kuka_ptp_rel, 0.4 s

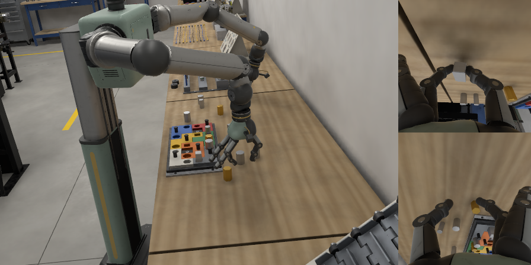R joints 98 47 -114 96 -72 4 -68, 539 -293 119, 0 0 -100, -89 -46 0, 44, tips 0 -32 145, 23 100 132, 0 30 146, -23 102 129. L joints 92 51 -135 58 -71 28 -164, 455 555 41, -31 -4 -95, 17 -99 -1, 18, tips 0 10 145, 23 -103 129, 0 -26 148, -23 -102 129. Torso joints 828. Base. Camera 694 -1444 772, -23 88 -42, 97 21 -9

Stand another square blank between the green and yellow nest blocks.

R: GRIP(44.7)
L: PTP_REL {A1 5.19, A2 10.22, A3 4.63, A4 14.02, A5 4.06, A6 -11.70, A7 9.44}
L: GRIP(3.4)
